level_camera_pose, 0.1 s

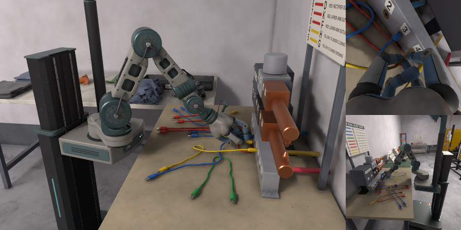R 266 559 1070, 76 65 4, 5 0 -100, 0, tips 0 -14 158, 22 0 156, 0 5 155, 23 0 98. Base. Camera 601, -1 38 93, 100 2 0
R566640518576565504505500400000t500500500i500500500m500500500r500500500 B500500500

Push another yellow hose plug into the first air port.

R567640517578563506509499400000t500515492i495500499m500485490r500500501
